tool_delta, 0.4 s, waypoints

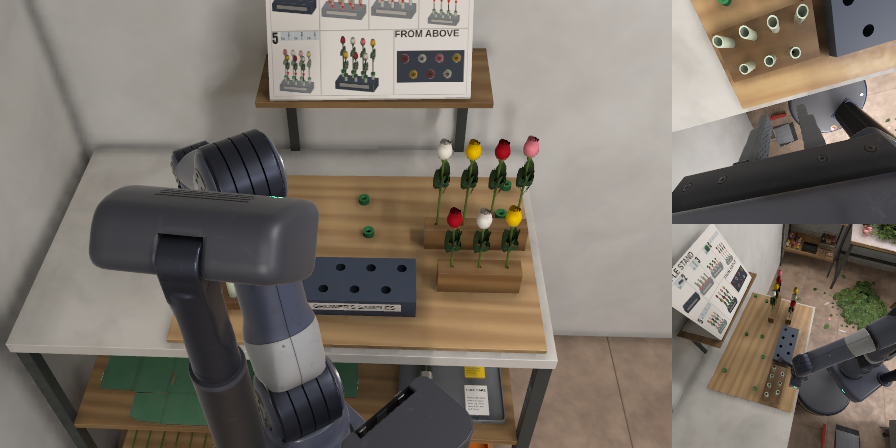R -265 995 887, 0 100 0, 100 0 -6, 34. Base. Camera 2014, -3 72 69, 100 5 0

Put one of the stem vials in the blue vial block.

R562540599
